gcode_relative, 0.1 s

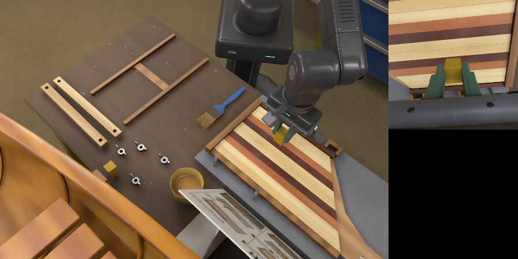R 575 65 123, 0 0 -100, -59 -81 0, 23. Base. Camera 1040 -97 846, -52 -6 -85, -14 99 2

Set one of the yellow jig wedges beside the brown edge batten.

G91 G1 X-4.3 Y23.6 Z-0.3 A0.0 B0.0 C0.0 S0.0
